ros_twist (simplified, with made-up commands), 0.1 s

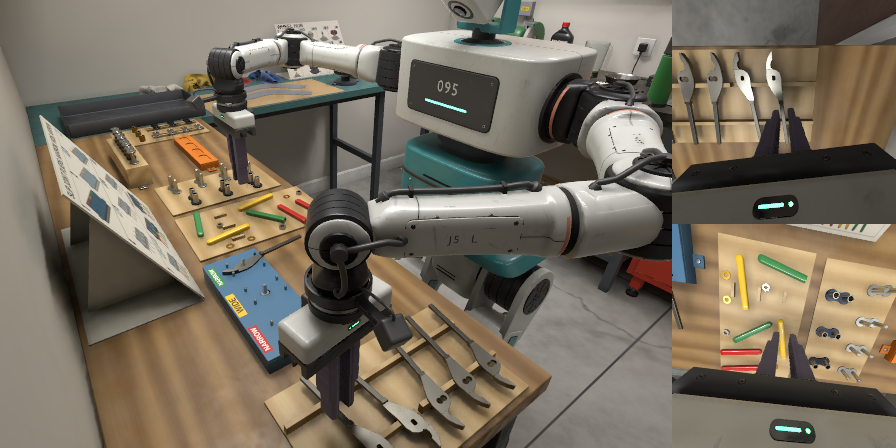R 422 -363 93, 0 0 -100, 0 -100 0, 18. L 570 245 56, 0 0 -100, 99 14 0, 15. Base. Camera 763 508 521, -50 -69 -53, -81 58 1

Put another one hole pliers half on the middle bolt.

right_twist: {linear: {x: 0.000, y: 0.000, z: 0.000}, angular: {x: 0.00, y: 0.00, z: 0.00}}
right_gripper: {position: 0.018}
left_twist: {linear: {x: -0.010, y: -0.003, z: -0.036}, angular: {x: 0.00, y: 0.00, z: 0.00}}
left_gripper: {position: 0.015}
cmd_vel: {linear: {x: 0.000, y: 0.000}, angular: {z: 0.00}}
